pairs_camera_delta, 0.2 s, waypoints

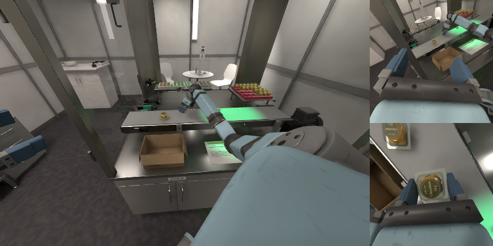R -9 -106 891, -43 61 67, 39 -54 75, 63. L -363 18 271, 39 -47 80, 83 55 -8, 94. Camera 1318, 0 -82 -57

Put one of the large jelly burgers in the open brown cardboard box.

R: position x=-20 y=+32 z=-36 rotation rx=-1.0 ry=-3.7 rz=-4.3 grip=-2 | L: position x=+0 y=+0 z=+0
